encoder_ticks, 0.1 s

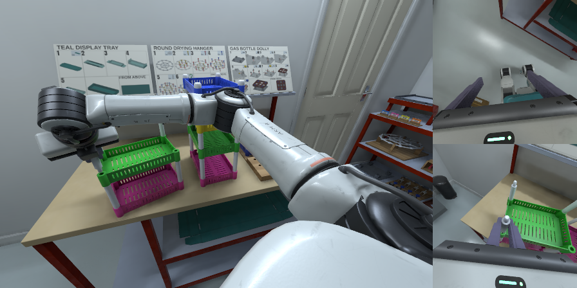R joints 100 28 -88 92 -124 84 75, 654 -140 264, 70 -12 -70, -18 -98 0, 18. L joints 101 36 -71 130 -66 103 -81, 281 117 232, 0 0 -100, 0 -100 0, 128. Torso joints 355. Base. Head -51 30. Camera 127 -70 530, 55 -67 -50, -77 -63 0
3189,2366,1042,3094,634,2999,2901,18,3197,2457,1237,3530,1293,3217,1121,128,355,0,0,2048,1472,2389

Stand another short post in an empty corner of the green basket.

3187,2366,1041,3095,632,2998,2903,0,3197,2457,1237,3530,1293,3218,1121,128,355,0,0,2048,1472,2389
